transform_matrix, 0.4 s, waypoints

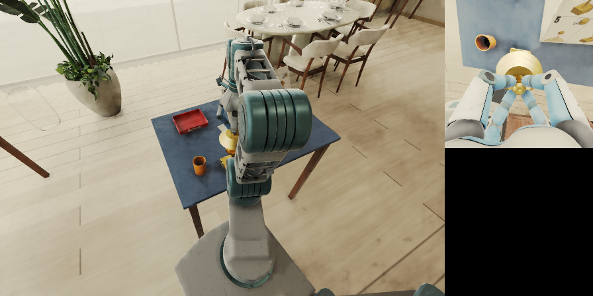R 403 -194 266, 0 0 -100, -67 -74 0, 22, tips 0 -20 156, 20 0 157, 0 21 157, -20 0 156. Base. Camera 5 121 744, 54 -35 -77, -55 -84 0
matrix: 0.744 -0.668 -0.001 0.403 -0.668 -0.744 0.004 -0.194 -0.003 -0.002 -1.000 0.266; gripper: 0.022; thumb: 0.000 -0.020 0.156; index: 0.020 0.000 0.157; middle: 0.000 0.021 0.157; ring: -0.020 0.000 0.156
base: 0.000 0.000 0.000

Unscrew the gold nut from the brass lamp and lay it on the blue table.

matrix: 0.835 -0.551 -0.002 0.404 -0.551 -0.835 0.004 -0.194 -0.003 -0.002 -1.000 0.267; gripper: 0.007; thumb: 0.000 -0.008 0.150; index: 0.001 0.000 0.146; middle: 0.000 0.000 0.146; ring: -0.001 0.000 0.146
